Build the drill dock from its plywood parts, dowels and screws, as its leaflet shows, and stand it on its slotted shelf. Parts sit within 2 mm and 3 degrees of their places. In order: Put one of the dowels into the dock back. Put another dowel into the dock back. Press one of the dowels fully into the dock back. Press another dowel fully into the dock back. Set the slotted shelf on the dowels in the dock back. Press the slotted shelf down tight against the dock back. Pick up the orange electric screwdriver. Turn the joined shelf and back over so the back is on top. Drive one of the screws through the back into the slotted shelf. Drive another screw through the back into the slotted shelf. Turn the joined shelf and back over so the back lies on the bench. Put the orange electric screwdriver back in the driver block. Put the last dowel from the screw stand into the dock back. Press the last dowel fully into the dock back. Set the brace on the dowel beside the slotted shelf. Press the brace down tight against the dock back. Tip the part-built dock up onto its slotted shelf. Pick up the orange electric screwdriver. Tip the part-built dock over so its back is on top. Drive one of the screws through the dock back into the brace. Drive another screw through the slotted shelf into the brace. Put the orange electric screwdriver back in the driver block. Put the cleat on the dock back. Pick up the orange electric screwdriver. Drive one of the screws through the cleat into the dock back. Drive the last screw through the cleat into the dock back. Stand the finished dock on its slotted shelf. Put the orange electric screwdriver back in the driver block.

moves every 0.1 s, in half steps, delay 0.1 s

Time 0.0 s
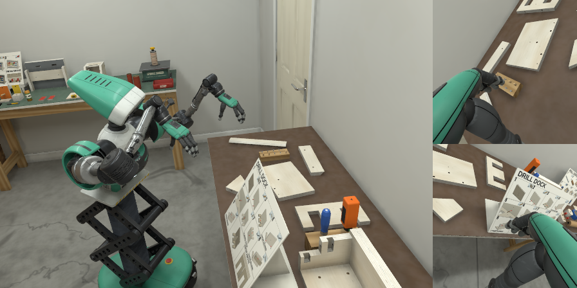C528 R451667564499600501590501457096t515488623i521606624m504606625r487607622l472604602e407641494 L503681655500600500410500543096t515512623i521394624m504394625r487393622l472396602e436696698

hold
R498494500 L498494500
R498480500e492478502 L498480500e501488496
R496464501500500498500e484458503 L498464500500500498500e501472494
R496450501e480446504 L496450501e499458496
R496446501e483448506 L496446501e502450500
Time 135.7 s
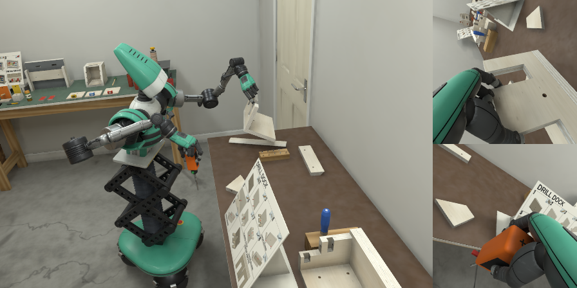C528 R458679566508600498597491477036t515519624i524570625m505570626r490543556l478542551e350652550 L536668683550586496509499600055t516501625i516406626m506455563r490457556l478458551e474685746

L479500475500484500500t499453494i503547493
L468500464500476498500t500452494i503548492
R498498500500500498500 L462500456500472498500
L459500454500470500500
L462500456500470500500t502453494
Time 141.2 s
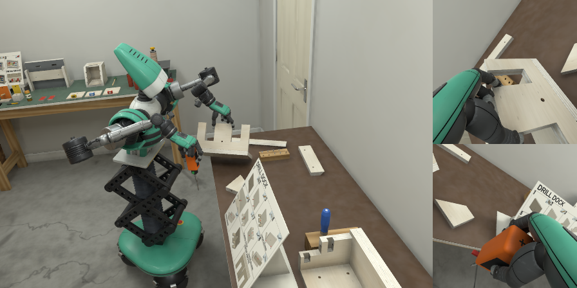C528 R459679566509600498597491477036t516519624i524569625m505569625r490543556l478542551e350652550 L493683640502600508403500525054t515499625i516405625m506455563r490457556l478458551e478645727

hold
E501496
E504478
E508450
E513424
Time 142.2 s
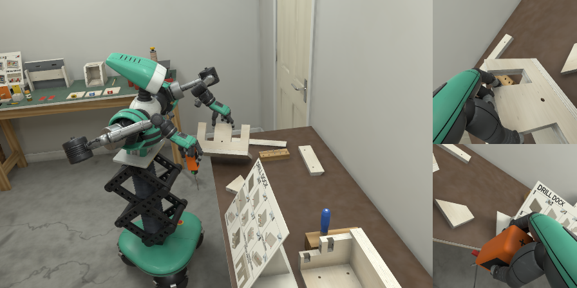C528 R458679566509600498597491477036t516519624i524569625m505569625r490543556l478542551e350652550 L493683640502600508403500525054t515499625i516405625m506455563r490457556l478458551e478645727

Lt505454494
hold
Rt502537488
hold
hold
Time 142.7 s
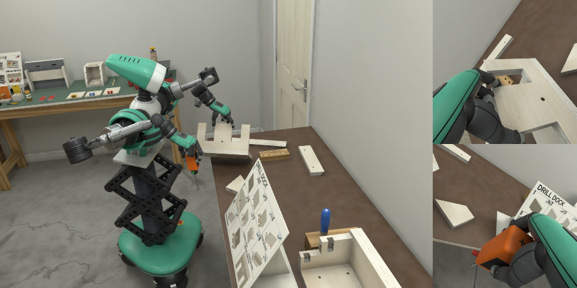C528 R459679566509600498597491477036t515519624i524569625m505569625r490543556l478542551e350652550 L493683640502600508403500525054t517499625i515405625m506455563r490457556l478458551e478645727

L500498506500496500500
L504502512500492500500
L506504514500490500500
L506502514498490500500
L502504510496492500500t502454494
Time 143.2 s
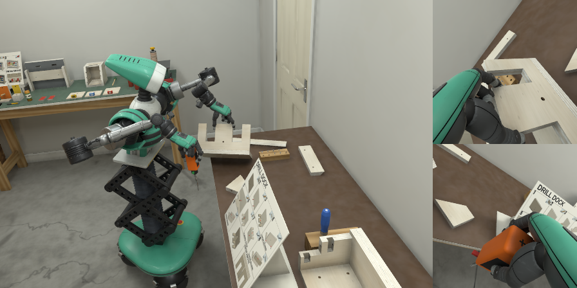C528 R459679566509600498597491477036t515519624i524569625m505569625r490543556l478542551e350652550 L494685641501600509402499520054t517499625i515405625m506455563r490457556l478458551e478646728

L500510508492496500500
L498508512490500502500
L502500520488500502500
L504498526486500504500
L503498532486500504500
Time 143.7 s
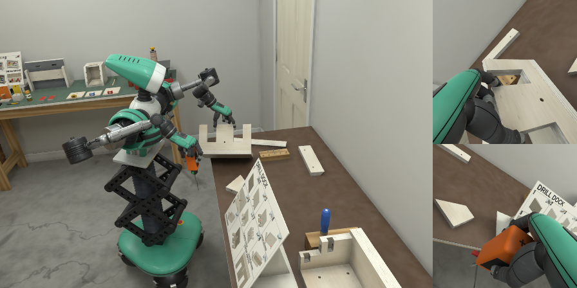C528 R458679566509600498597491477036t515519624i524569625m505569625r490543556l478542551e350652550 L494686644501600502401501517054t517499625i515405625m506455563r490457556l478458551e478648733

L505500534484500504500t501454494
L505500532484500504500
L505502534484500506500
L505502536482500506500e479516566
L505504540480500504500
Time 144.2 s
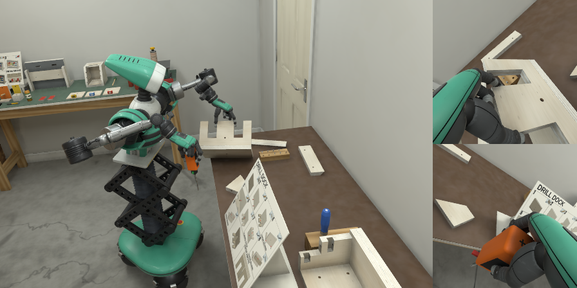C528 R458679566509600498597491477036t515519624i524569625m505569625r490543556l478542551e350652550 L495685652499599488401501516054t517499625i515405625m506455563r490457556l478458551e475653747

L505504540480500504500
L507506540480502506500
L507506540480502506500
L507508540480500506500t500454494i504550492
L507510538480500506500
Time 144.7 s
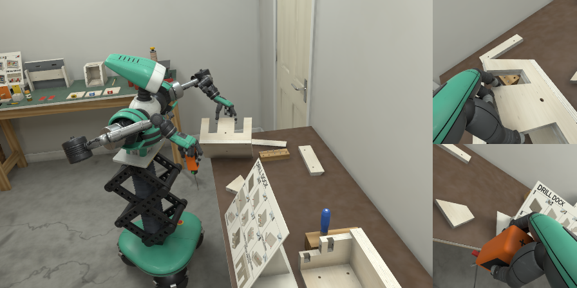C528 R458679566509600498597491477036t515519624i524569625m505569625r490543556l478542551e350652550 L497685660496596471401501517054t517499625i515405625m506455563r490457556l478458551e467659764

L507510538480500504500
L507512538480500504500
L507514536480502506500
L507514536480502506500
L505514530482500504500
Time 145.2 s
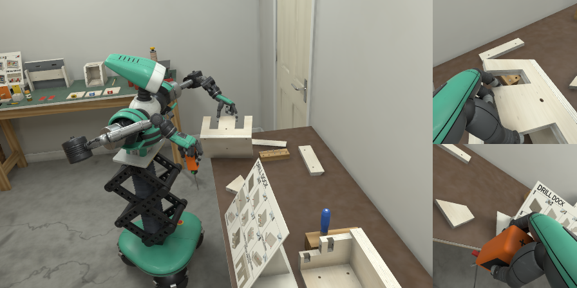C528 R458679566509600498597491477036t515519624i524569625m505569625r490543556l478542551e350652550 L498687671493588453401501516054t515499625i514405625m506455563r490457556l478458551e454664779

L504512524486500504500
L504508514492500502500
hold
hold
L504510514
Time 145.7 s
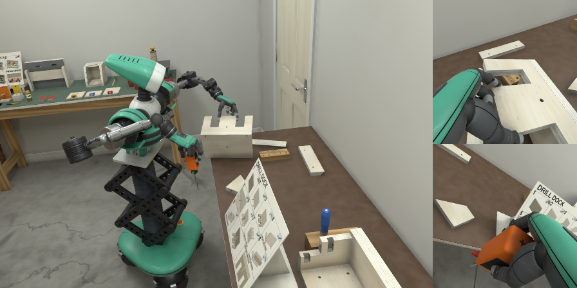C528 R458679566509600498597491477036t515519624i524569625m505569625r490543556l478542551e350652550 L499689676492582444401501516054t515499625i514405625m506455563r490457556l478458551e445666785

L505520532500500502500t501457495i504547494
L507528544t501459496i504545495
L507534548t501461496i504544495
L507536550t501462497i504543496
L507538548t501463497i503542496
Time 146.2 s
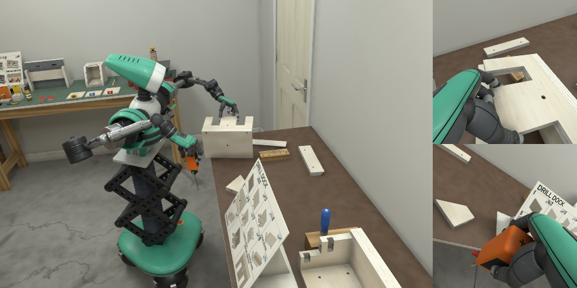C528 R458679566509600498597491477036t515519624i524569625m505569625r490543556l478542551e350652550 L501694685492582444401501516054t515499625i515405625m506455563r490457556l478458551e437666789

L507538546
L507538546500502500500
L507538544t500464497i502541496
L507540540
L505538538
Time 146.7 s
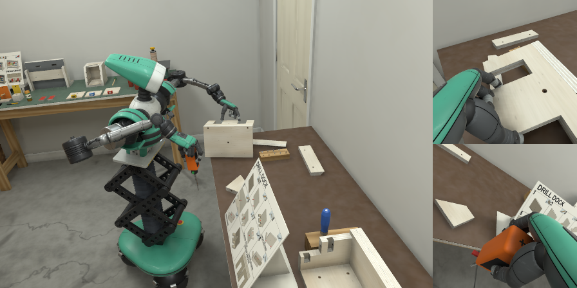C528 R458679566509600498597491477036t515519624i524569625m505569625r490543556l478542551e350652550 L503705697491582443401501516054t515499625i516405625m506455563r490457556l478458551e425665793

L505540536t501464498
L505540534i502540497e486508506
L505542532e490508502
L506542528
L504544526
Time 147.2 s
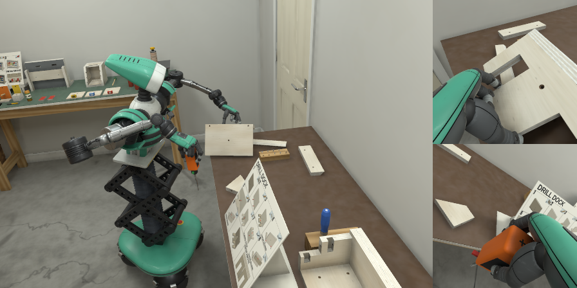C528 R458679566509600498597491477036t515519624i524569625m505569625r490543556l478542551e350652550 L504716706491582443401501517055t514500625i515406625m506455563r490457556l478458551e421666794

Rt504537488i498481494 L502542520
L502536514t503463498i503539496
L502528508
L500522506
L500518504
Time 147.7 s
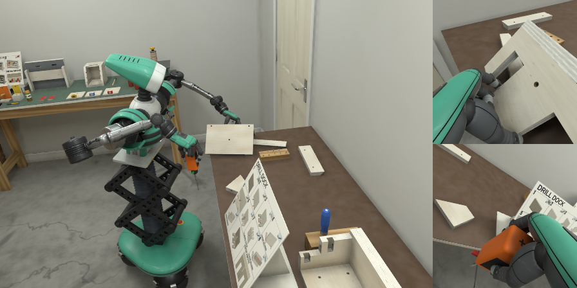C528 R458679566509600498597491477036t516519624i524569625m505569625r490543556l478542551e350652550 L505728711491582443401501516055t513501625i515406625m506455563r490457556l478458551e421666794

L500516504
Lt504463498
L498502502
R500498500
hold
L498504500t503472500i501530499
Lt501491501i500510501
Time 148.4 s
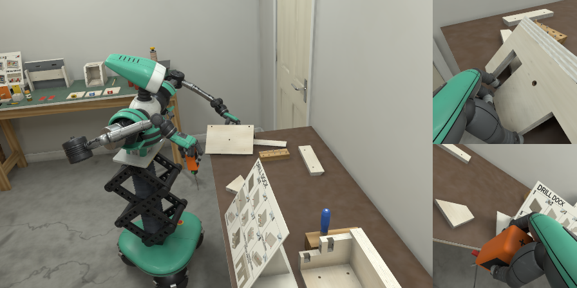C528 R458679566509600498597491477036t516519624i524569625m505569625r490543556l478542551e350652550 L505731711491582443401501517055t514501625i516406625m506455563r490457556l478458551e422667794

Lt500501500i500499500
Li500499500
Lt500502500i500499500
L500500500t500502500i500499500
Lt500505500i500494500m500500502r500501501l500501501
Lt500507499i500490498m500501506r500501502
Lt501506499i500494499m500500506r500502506l501502505
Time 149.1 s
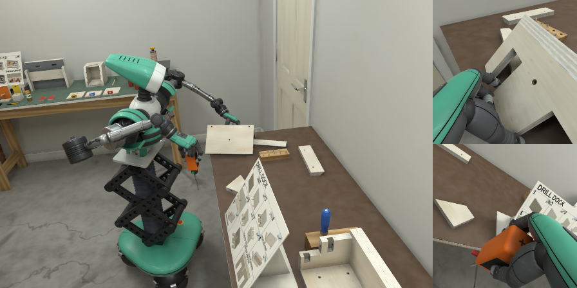C528 R458679566509600498597491477036t516519624i524569625m505569625r490543556l478542551e350652550 L505731711491582444401500517063t514505625i516400625m506455563r490457556l478458551e422667794

Lm500500506r500501504l501501504
Lt500502500m500500505r500501507l501501506
Lm500501504r500501505
Lr500501503l501501503
Lm500500501r500500502l500500501
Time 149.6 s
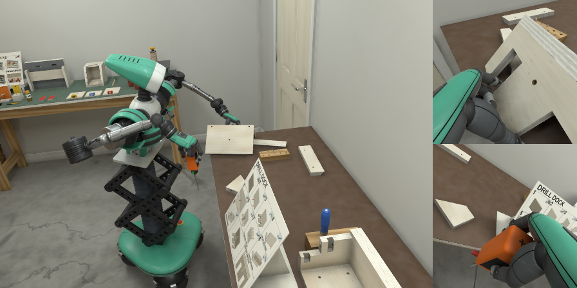C528 R458679566509600498597491477036t516519624i524569625m505569625r490543556l478542551e350652550 L505731711491582444401500516072t515512623i516395624m506456573r490459564l479460558e422667794

Lm500500501r500500501l500500501
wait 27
Rt502537488i497481494m500482493
hold
hold
hold
hold
hold
hold
hold
hold
hold
L500496502
L500484510
L502470520
L504466524
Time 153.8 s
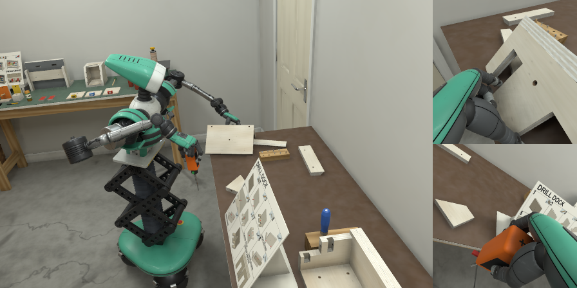C528 R458679566509600498597491477036t515519624i523569625m506569625r490543556l478542551e350652550 L505730712491582444401500516071t515512623i516395624m506457574r490460566l479461559e421666794

L504470520
L502484510
L500494504
hold
hold
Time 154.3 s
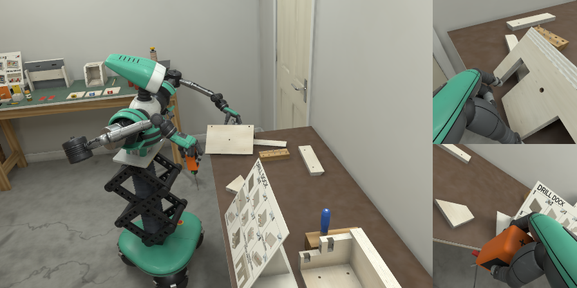C528 R458679566509600498597491477036t515519624i523569625m506569625r490543556l478542551e350652550 L506724716491582444401500516071t515512623i516395624m506457574r490460566l479461559e418665794

hold
R498496500 L500498500
R498488500e498488502 L500490500e502490500
R498476502e498472502 L500478500e502474500
R498464502e496460500 L498466500e502460500
R496456502e498454500 L498458500500500498500e500454500
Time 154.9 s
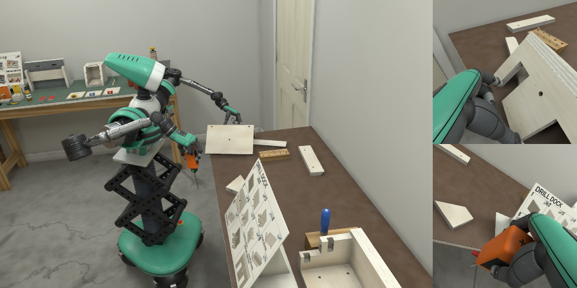C528 R458676566509600498597491477036t515519624i523569625m506569625r490543556l478542551e350649550 L506721716491582444401500516071t515512623i516395624m506457574r490460566l479461559e418663794

R498448500498500498500e500456498 L498450502e498454500
R498450500e502460496 L500452502e498456500
R500452500e502458496 L500454500e500456500
R500458500e502458496 L500460500e502460500
R500458502e502458496 L500460500e502460500
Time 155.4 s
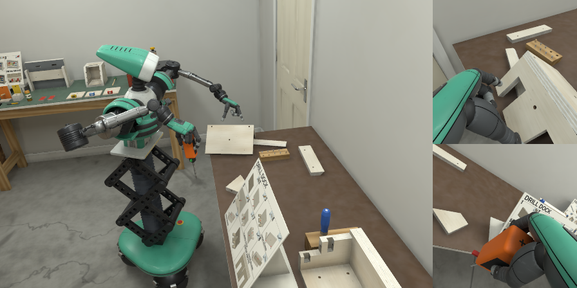C528 R458663566510599497597490477036t515519624i523569625m506569625r490543556l478542551e350638550 L506708716492582444401501516071t515512623i516395624m506457574r490460566l479461559e418650795

R500456502e502456496 L500456502e500458500
R500456500e502456496 L500458502e500456500
R500454500e502456498 L500458500e502456500
R500456500e502460498 L500458500e500460500
R500460500e502464496 L500462500e500464500
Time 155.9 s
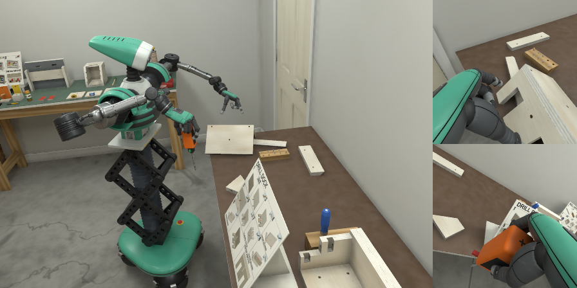C528 R458651566510599497597490477036t515519624i523569625m506569625r490543556l478542551e350626549 L506697716492582444401501516071t515512623i516395624m506457574r490460566l479461559e418639795

R500456500e502460496 L500460500e500460500
R500454500e502456498 L500456500e500456500
R500458500e502456498 L498460502e500458500
R500458502500500502500e502456498 L498460502e500458500
R500458502e502458498 L500458500e502460500
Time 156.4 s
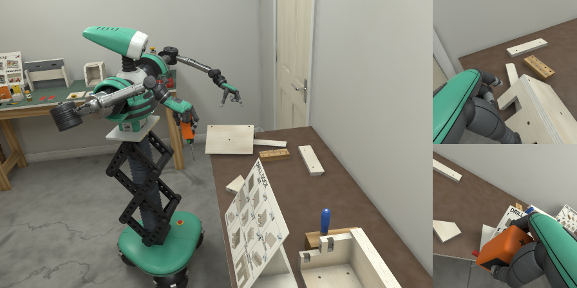C528 R458640566510599497597490477036t515519624i523569625m506569625r490543556l478542551e350615548 L506685716492582444401501516071t515512623i516395624m506457574r490460566l479461559e418628795

R500460500e502460498 L500462500500500502500e502462498
R500462500e498456500 L502464500e504462498
R500470500e496452502 L500472500e504462498
R500482500e496464502 L498484502e500476498
Re498484502 Le500492500
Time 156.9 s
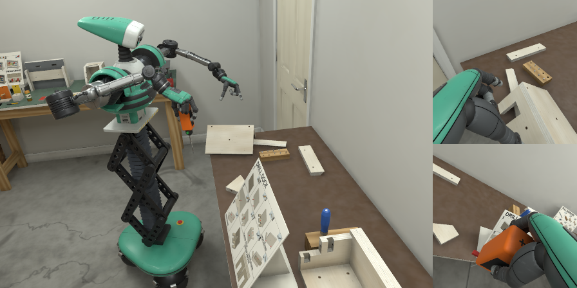C528 R458631566509600497597491477036t515519624i523569625m506569625r490543556l478542551e350603548 L506676716491582444401500516071t515512623i516395624m506457574r490460566l479461559e418617794

L500500500
hold
hold
hold
hold
B504499508
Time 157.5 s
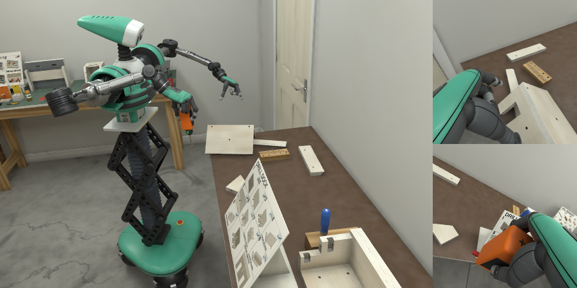C528 R459631566509600497597491477036t515519624i523569625m506569625r490543556l478542551e350601548 L506676716491582444401500516071t515512623i516395624m506457574r490460566l479461559e418617794

B511497525
B518495541
B521494547
B519494543
B513496530
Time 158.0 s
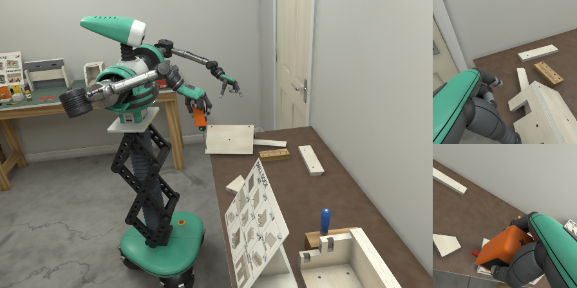C528 R475631571509600498599490488036t515519624i523569625m506569625r490543556l478542551e369601542 L506676726497582443400501506071t515512623i516395624m506457574r490460566l479461559e411616794

R491492505500500500500
hold
L489494504
hold
hold
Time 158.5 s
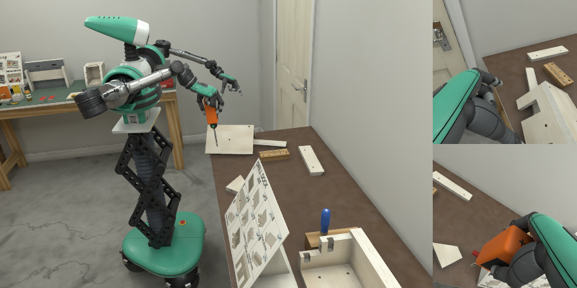C528 R482631575509600499599491493036t515519624i523569625m506569625r490543556l478542551e380602540 L506676731500582443400501501071t515512623i516395624m506457574r490460566l479461559e407616794

hold
hold
hold
hold
E499503
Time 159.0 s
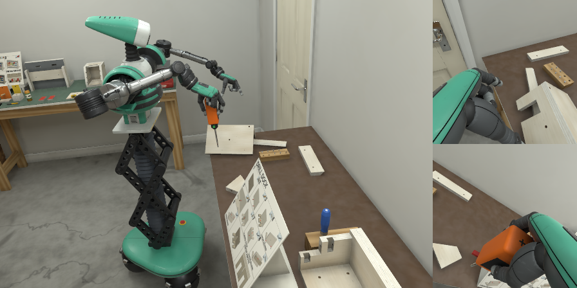C528 R484631574509600499599491493036t515519624i523569625m506569625r490543556l478542551e380602540 L507676730500582443400500501071t515512623i516395624m506457574r490460566l479461559e408617794

E490521
E477549
E465574
E462581
E469565
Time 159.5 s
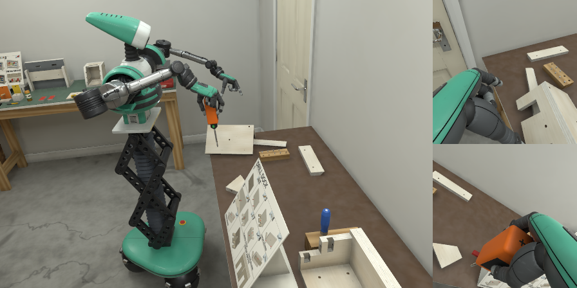C528 R483631574509600499599491493036t515519624i523569625m506569625r490543556l478542551e379602540 L507676730500582443400500501071t515512623i516395624m506457574r490460566l479461559e408616794

hold
Ri499482494
R500498500
L500500500
hold
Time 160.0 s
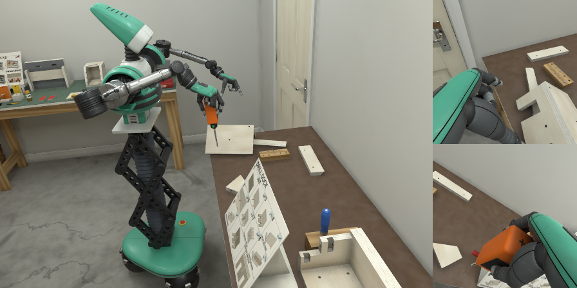C528 R483631575509600499599491493036t515519624i524569625m506569625r490543556l478542551e379602540 L507676731500582443400501501071t515512623i516395624m506457574r490460566l479461559e408616794

hold
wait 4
R512506516
R526516536500498500500
R541528554500496502500
R553536565500496502500e622626503
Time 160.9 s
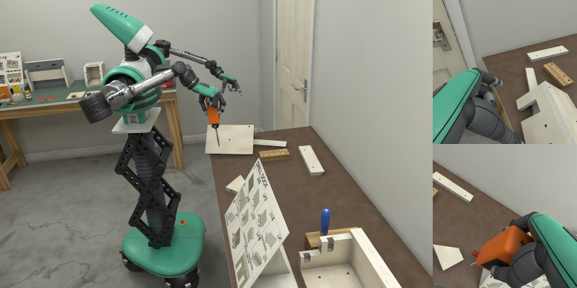C528 R486633578509600499599491493036t515519624i524569625m506569625r490543556l478542551e386607538 L506676731500582443400501501071t515512623i516395624m506457574r490460566l479461559e408617794

R559540575500496502500e626610525
R561538583500494502500
R559540583500494502500
R559540583500494502500
R559542581500494500500
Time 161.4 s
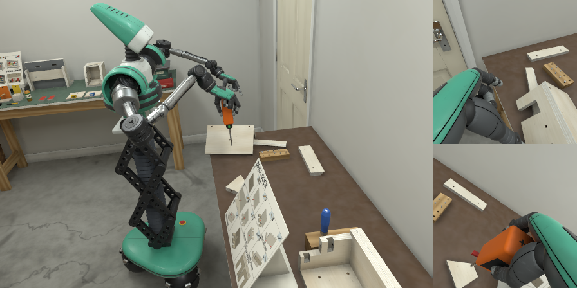C528 R501644597506600500600494498036t515519624i524569625m506569625r490543556l478542551e417634546 L507676731500582443400500501071t515512623i516395624m506457574r490460566l479461559e408616794

R559542579500494500500
R559542577500494500500
R561542577500494500500
R559542579500494502500t504537488i498482495m499482492
R559542579500494502500
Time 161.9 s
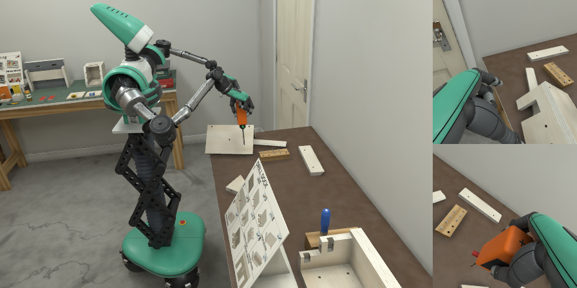C528 R517656619504600500600496503036t515519624i524569625m506569625r490543556l478542551e436642561 L507676731500582443400501501071t515512623i516395624m506457574r490460566l479461559e408616794

R559542579502494500500e547516570
R559542577502496500500e543514572
R559542575500496500500e541508574
R557544569500494500500
R545550558
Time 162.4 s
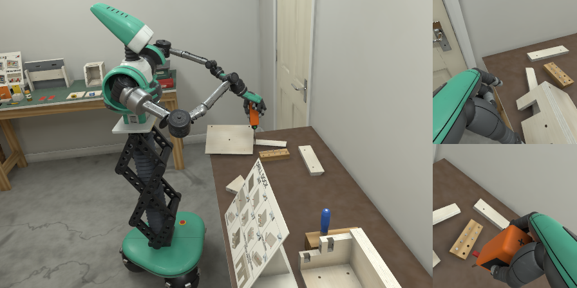C528 R533668640501600500600499508036t515519624i524569625m506569625r490543556l478542551e450646581 L507676731500582443400500501071t515512623i516395624m506457574r490460566l479461559e408617794

R532554542502496498500
R516548520e506498514
R504536504e500496496
R502518496
hold
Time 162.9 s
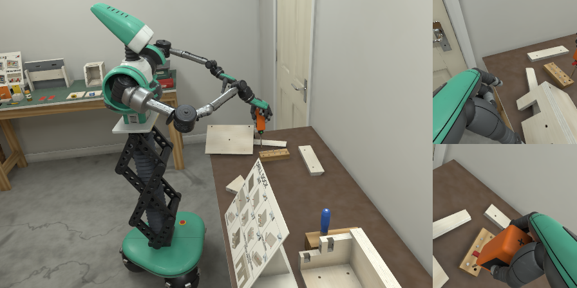C528 R541681650500600500599499510036t515519624i524569625m506569625r490543556l478542551e453646590 L507676731500582443400501501071t515512623i516395624m506457574r490460566l479461559e408616794

hold
hold
hold
R498496498
hold
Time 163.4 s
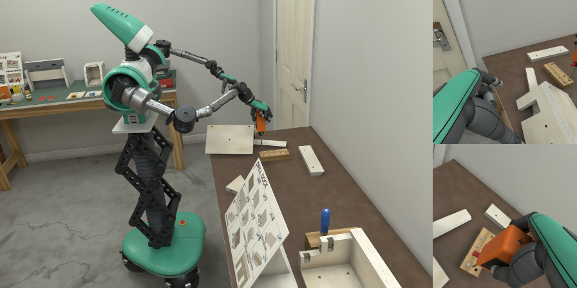C528 R541683650501600501599499510036t515519624i524569625m506569625r490543556l478542551e453646590 L507676731500582443400501501071t515512623i516395624m506457574r490460566l479461559e408616794

hold
hold
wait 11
R500500500502500500500
R502504498506500502500
R504506496508500502500
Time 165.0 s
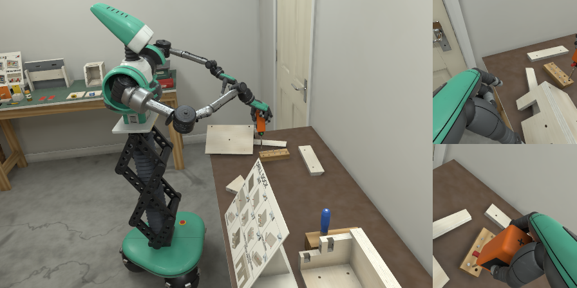C528 R541683650501600502599499510036t515519624i524569625m506569625r490543556l478542551e453646590 L507676731500582443400501501071t515512623i516395624m506457574r490460566l479461559e408616794

R504504496508500502500
R504504496508500500500
R502504496506500500500
R500502498
hold
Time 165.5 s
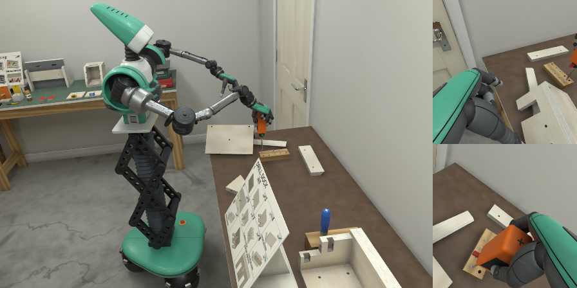C528 R542685649499600509599500510036t515519624i524569625m506569625r490543556l478542551e452647589 L507676731500582443400501501071t515512623i516395624m506457574r490460566l479461559e408616794

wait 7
R500496502
hold
R500496502
hold
hold
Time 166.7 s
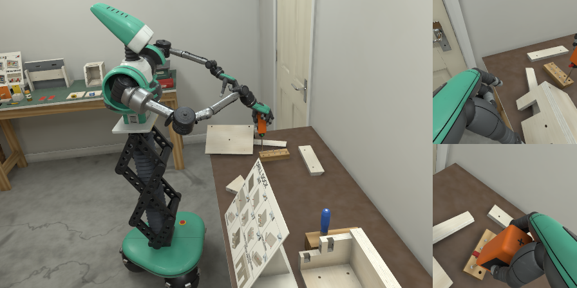C528 R542685650499600509599500510036t515519624i524569625m506569625r490543556l478542551e452647589 L507676731500582443400501501071t515512623i516395624m506457574r490460566l479461559e408616794

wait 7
Rt505537488i497481494m500482493
hold
hold
hold
hold
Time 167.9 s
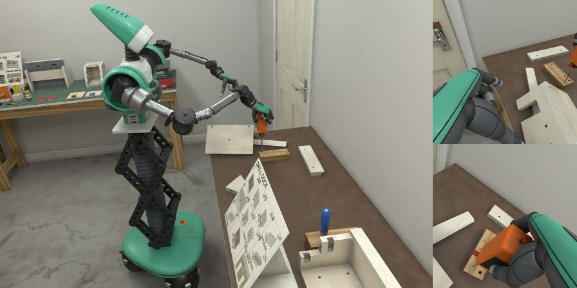C528 R542685650499600509599500510036t517518624i523570625m506569625r490543556l478542551e452647589 L507676731500582443400501501071t515512623i516395624m506457574r490460566l479461559e408616794

Rt502537488m500483493
hold
hold
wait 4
Rt501537488
hold
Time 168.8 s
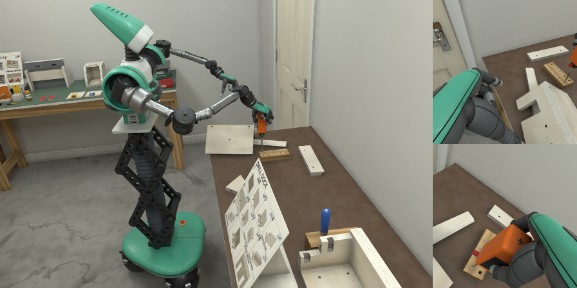C528 R542685650499600509599500510036t517518624i523569625m507569625r490543556l478542551e452647589 L507676731500582443400501501071t515512623i516395624m506457574r490460566l479461559e408616794

hold
R500500500
R500504500
R498508500
R498508500
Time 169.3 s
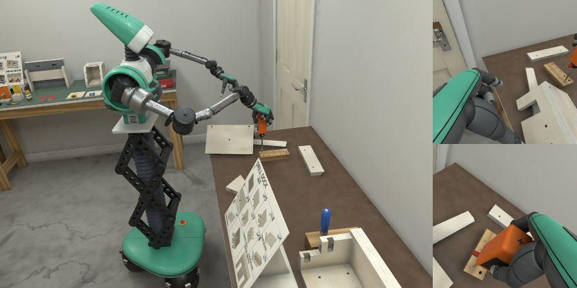C528 R542686650500600509599499510036t516518624i523569625m507569625r490543556l478542551e452648590 L507676731500582443400501501071t515512623i516395624m506457574r490460566l479461559e408616794

hold
hold
hold
hold
R500502500
